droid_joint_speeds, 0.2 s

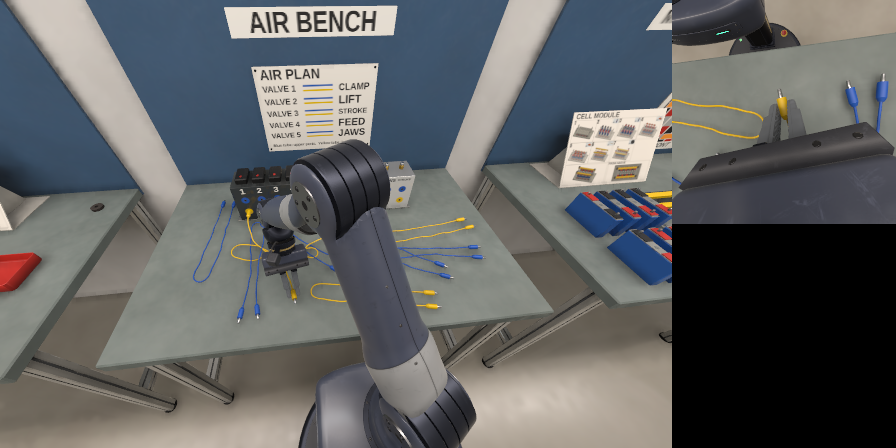R joints -31 42 85 10 82 -164, 355 224 57, -49 -10 -87, -20 98 0, 13. Torso joints 480. Base. Camera 21 146 657, 69 -8 -72, -11 -99 0

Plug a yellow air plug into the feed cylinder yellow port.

[0.40, -0.48, -0.06, 0.31, 0.40, 0.75, 1.00, 0.000, 0.000, 0.000, 0.00]
